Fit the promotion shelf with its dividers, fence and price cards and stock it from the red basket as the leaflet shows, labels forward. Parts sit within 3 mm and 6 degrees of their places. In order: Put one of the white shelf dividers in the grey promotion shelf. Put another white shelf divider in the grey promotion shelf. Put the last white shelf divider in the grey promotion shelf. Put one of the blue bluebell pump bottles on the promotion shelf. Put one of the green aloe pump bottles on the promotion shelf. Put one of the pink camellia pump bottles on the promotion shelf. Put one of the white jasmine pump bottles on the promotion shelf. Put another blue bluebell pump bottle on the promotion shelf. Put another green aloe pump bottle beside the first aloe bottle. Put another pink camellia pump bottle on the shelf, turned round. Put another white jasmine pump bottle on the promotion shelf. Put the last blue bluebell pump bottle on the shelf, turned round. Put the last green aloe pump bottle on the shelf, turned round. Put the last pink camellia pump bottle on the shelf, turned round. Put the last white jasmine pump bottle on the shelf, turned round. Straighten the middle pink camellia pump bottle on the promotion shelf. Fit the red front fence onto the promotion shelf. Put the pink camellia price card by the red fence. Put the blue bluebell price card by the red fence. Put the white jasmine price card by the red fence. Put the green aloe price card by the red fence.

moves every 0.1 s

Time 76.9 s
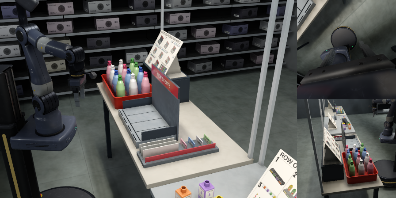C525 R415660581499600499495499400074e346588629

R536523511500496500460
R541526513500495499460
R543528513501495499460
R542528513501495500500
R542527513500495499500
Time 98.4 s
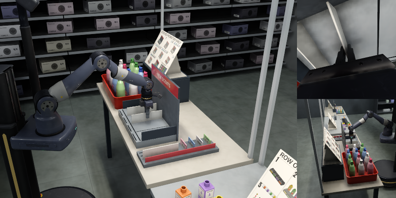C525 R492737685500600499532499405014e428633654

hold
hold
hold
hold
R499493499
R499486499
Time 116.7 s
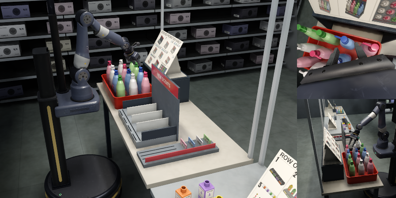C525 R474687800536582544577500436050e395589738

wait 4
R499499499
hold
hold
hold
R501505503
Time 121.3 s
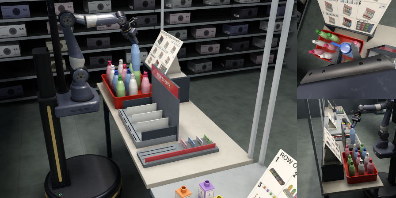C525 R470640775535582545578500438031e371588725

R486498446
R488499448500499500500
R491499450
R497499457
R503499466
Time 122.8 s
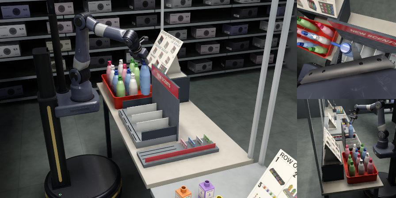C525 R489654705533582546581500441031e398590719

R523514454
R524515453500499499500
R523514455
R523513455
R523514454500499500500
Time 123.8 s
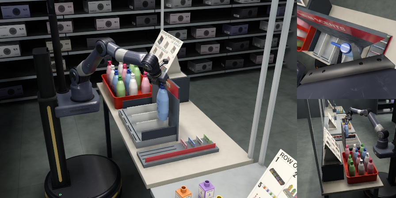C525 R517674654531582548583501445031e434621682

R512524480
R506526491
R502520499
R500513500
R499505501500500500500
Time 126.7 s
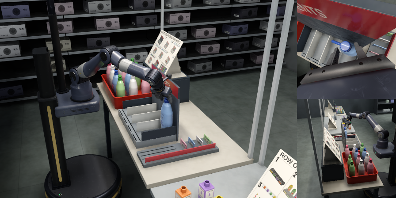C525 R521691651531582547583500444050e439630678

R488472488
R487476497
R488485510
R489492528500501500500
R488497541
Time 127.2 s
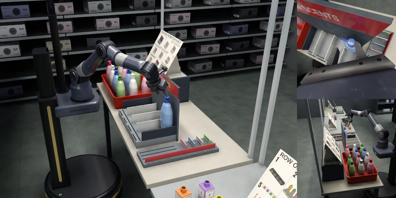C525 R515681654532582547583500444050e433622681

R486498549499501500500
R485499552
R485499551500501500500
R485499552
R485499551
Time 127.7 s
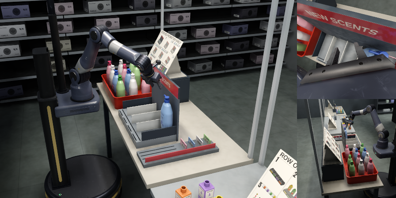C525 R507681681533582546582499442050e423604699

R485499553500501501500
R485499552
R485499551
R485499552501501500500
R485499552
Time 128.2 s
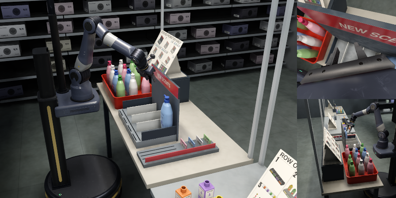C525 R498681710534582546581500441050e411594714

R485499551
R486500551500500500500
R486500552500501500500
R485499550
R485499551
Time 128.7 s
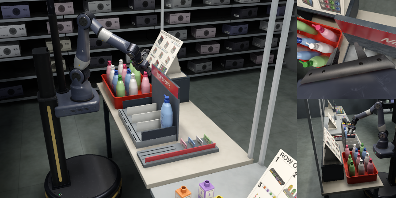C525 R490681738535582545580500439050e399590725

R486500551501501500500
R486500551
R485499552500501500500
R486499551
R486499552
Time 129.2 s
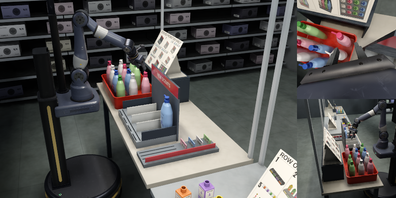C525 R482682766536582544578499438050e391588730

R486500551501501500500
R486500551
R485499552
R486499552501500500500
R486500551
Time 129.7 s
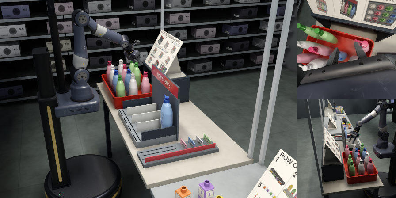C525 R474682791536582544577499437050e390588734

R486500552501501500500
R486500552
R486500550
R487504547
R489508542500501500500
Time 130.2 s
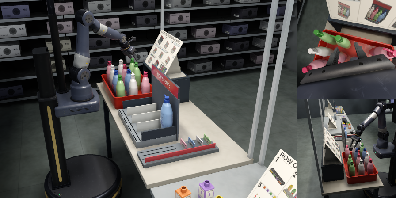C525 R465683822537582544576499436050e395590744

R493512527
R496513513
R499508503
hold
hold
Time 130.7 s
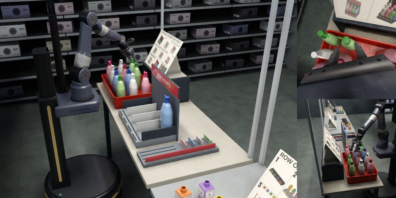C525 R463687830538582543576499435050e398592750

hold
hold
R500499498
R500499497
R500500497
hold
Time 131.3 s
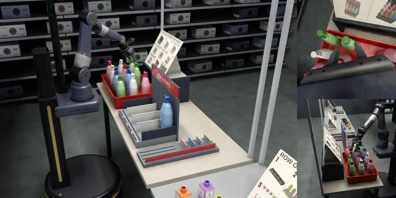C525 R463687829538582543576499435050e398592750

hold
R502504501500499500500
R505510504
R508518507500498500500
R510522510501498500500
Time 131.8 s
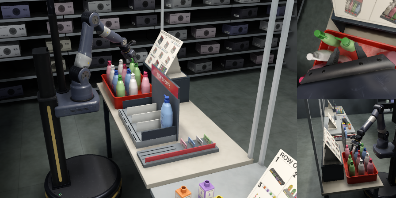C525 R466693832537582544577499437050e401594753

R510523511
R509522511500499500500
R508517508
R506512505
R503506502
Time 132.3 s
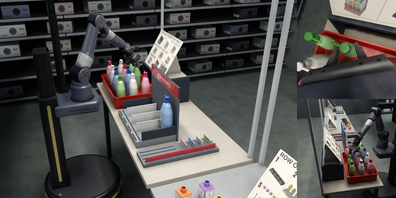C525 R470703837536582544578500438050e409599762

hold
hold
R499498499500500500466
hold
R500499499
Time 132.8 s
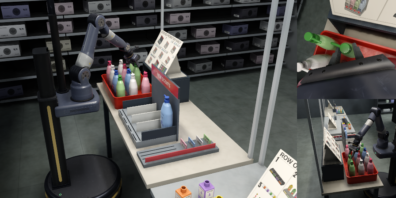C525 R470703837536582544578500438035e409599763

hold
hold
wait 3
R500493499
R500485499
R500471500
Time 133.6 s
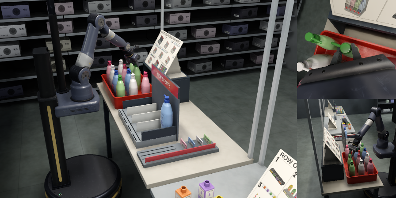C525 R470701837535583544578500438031e408599762

R499461499
R499451499
R500446498
R500444496
R501445493
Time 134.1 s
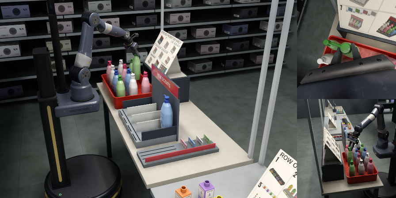C525 R470677837535583544578500438031e400593752

R501446486
R502447479
R502447476501499499500
R502450474
R503455469
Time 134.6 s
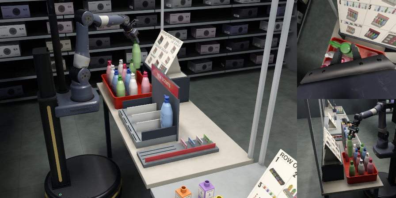C525 R471650826535583544579500438031e393589741

R504462461501500499500
R504477454501499499500
R505487447
R505495445
R505497444
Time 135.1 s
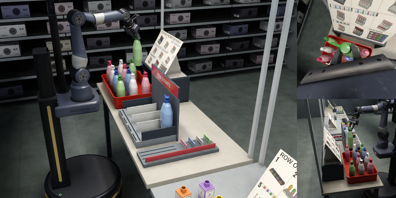C525 R474639801535582545579500439031e383588730

R505498443500499500500
R505498445
R506499445500500499500
R506498444500500499500
R506498445500499499500
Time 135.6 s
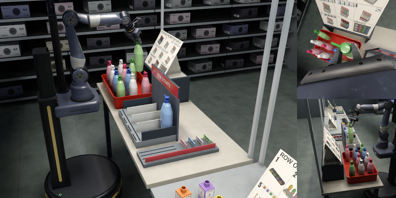C525 R477639771534582546580500441031e376588727

R507498445
R511501449
R515504452500500500500
R518510452500499500500
R518516452
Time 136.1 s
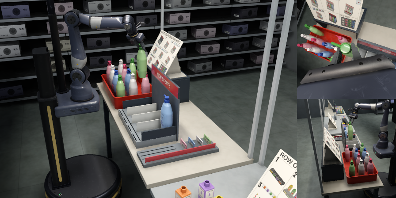C525 R484642744533582547582500442031e382588728

R518520452
R517521452500499500500
R518521452
R517520454
R517521453
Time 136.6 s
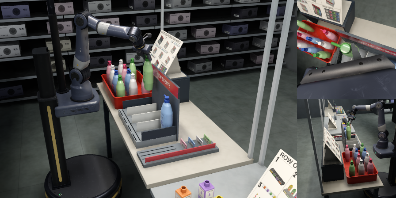C525 R494652721533582547582500443031e399590721

R517521453500499500500
R518521453
R517520454
R517520454
R516520455501499500500
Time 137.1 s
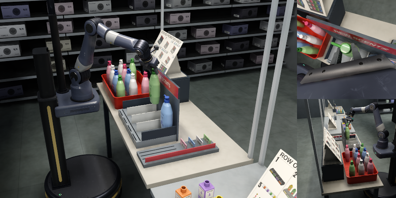C525 R505666693532582547583500444031e416598707

R514522461
R512525468
R508527481500500499500
R504529491
R501522498
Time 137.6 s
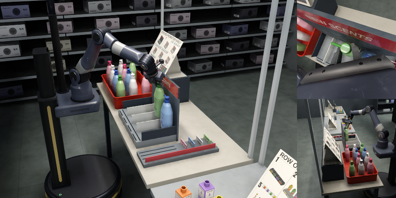C525 R512682678532582548584499445031e427608695

R499513500
R499505501
R499500501
hold
hold
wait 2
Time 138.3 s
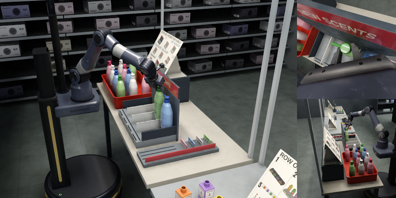C525 R512686678531582548584500445031e429609695

R498496502
hold
hold
R498497500
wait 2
R499501500
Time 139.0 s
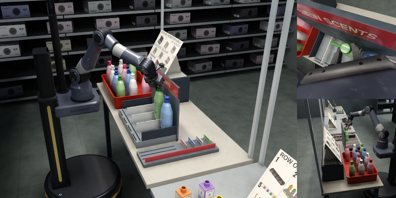C525 R512686678531582548584500445031e428609695

R500506500500500500500
R501510501499501500500
R501510501
R500509500
R499510500500500501519
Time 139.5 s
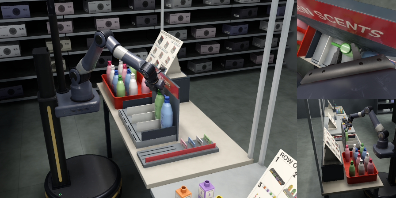C525 R513693678532583547583499445031e430610694

R499507500
hold
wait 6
R499500500
hold
hold
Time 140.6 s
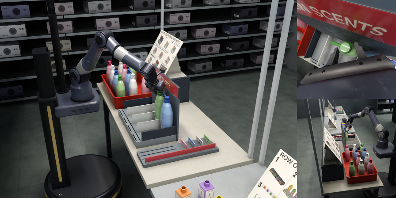C525 R513694678531583547583500445050e431611694

R497493497
R494486493
R491477488
R489472487
R488476496
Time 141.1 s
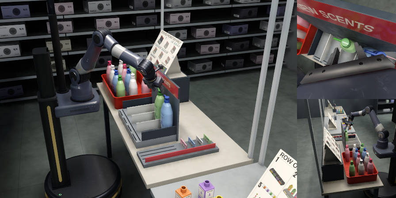C525 R510685674531583546583500444050e427609693

R489485510500501500500
R489492527500502500500
R489497540500503500500
R488499548500503500500
R487499550500503500500
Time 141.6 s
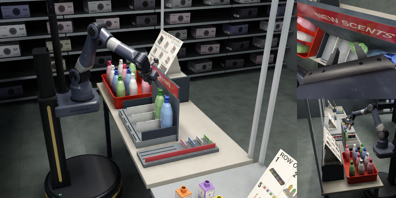C525 R504681686533583545581500441050e419600704

R487499551500503500500
R487499551501503500500
R487500551501504500500
R487500551500504500500
R487499551500503500500
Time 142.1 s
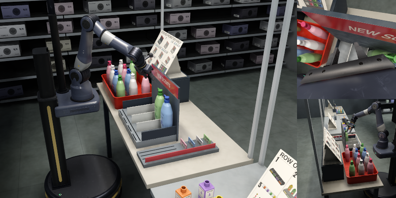C525 R497682714536583543577500436050e407592718

R486499552501503500500
R487500550501503500500
R487499551500503500500
R487499551500503500500
R487500551501503500500
